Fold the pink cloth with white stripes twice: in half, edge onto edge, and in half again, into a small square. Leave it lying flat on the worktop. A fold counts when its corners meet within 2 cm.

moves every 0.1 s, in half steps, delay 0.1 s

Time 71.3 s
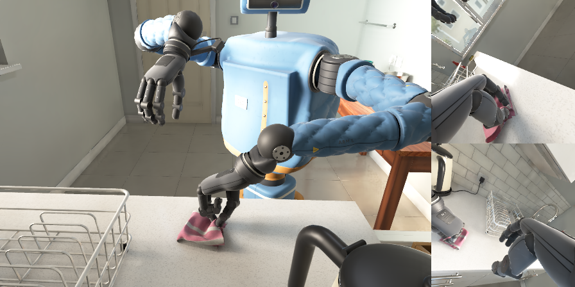C526 R471558408497599488450488414044t517516624i526577625m506578625r485578621e445524503 L498606376491598484596504471000t515462622i524447622m506456566r487460559e601549383

Lt503494499i500504499m500499498r500499499
L502500504t502496499i500501499
Lt502506500i501491501m500500504r500500504
L500498504t501517501i502481502m500502508r500501505
L500494504t501521501i502478502m500500507r500501506
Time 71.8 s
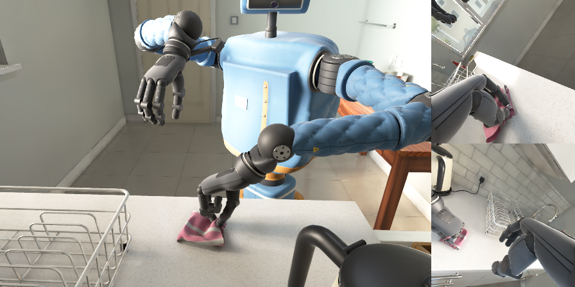C526 R471558408497599488450488414044t517516624i526577625m506578625r485578621e445525503 L499606376491598484596504471000t516463622i524445622m506456565r487459558e601549383

L502490504i502479502m500500506r500500506
L502486502i501485500m500499504
L502478502i501491500m500500503
L504472501i500499500r500500501
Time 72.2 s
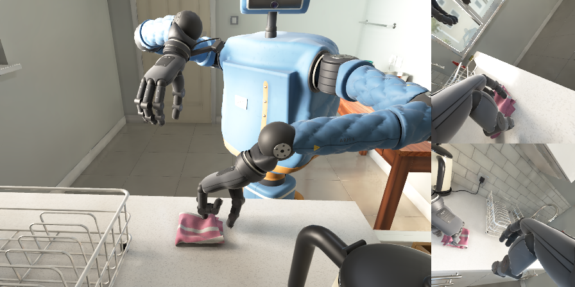C526 R471558408497599489450488414044t517516624i526577625m506578625r485578621e445525503 L499604376491598484596504471028t517483623i526421625m506456573r487460566e601548383

L514470500501500506500i500504500
L533468494506500517500i500505500
L555478489513500525500i500504500
L571494485516500528500
